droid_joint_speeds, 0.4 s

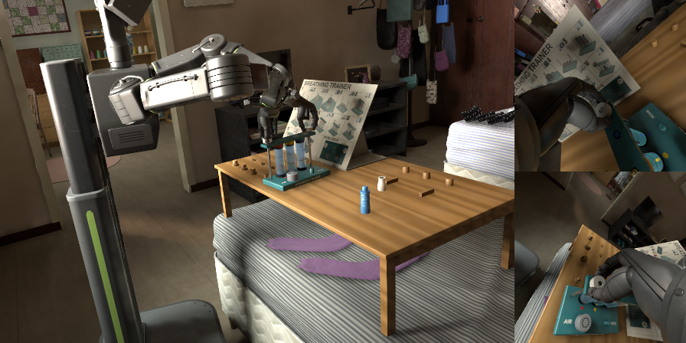R joints 106 50 -111 113 119 -47 -38, 442 -98 375, -1 0 -100, 4 100 0, 23, tips 15 24 105, 18 57 105, 4 62 105, -11 54 103, -23 57 92. L joints 108 0 -118 75 77 -70 98, 602 -43 374, 0 0 -100, -95 -31 0, 22, tips 12 -24 104, 20 -58 105, 5 -59 105, -9 -34 54, -18 -33 49. Torso joints 674. Base. Camera 107 -1346 698, 22 92 -31, 96 -26 -10

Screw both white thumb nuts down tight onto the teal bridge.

[0.02, 0.01, -0.03, 0.03, -0.06, 0.05, 0.10, 0.94, 0.001, 0.015, -0.007, 0.000, -0.016, -0.005, 0.000, -0.007, -0.002, 0.000, 0.000, 0.000, 0.000, 0.000, 0.000, 0.00, 0.02, 0.00, 0.02, -0.02, 0.04, -0.05, 0.92, 0.003, -0.014, -0.007, 0.000, 0.010, -0.003, 0.000, 0.012, -0.004, 0.000, 0.000, -0.007, 0.000, 0.000, -0.002, 0.000, 0.000, 0.000, 0.000]
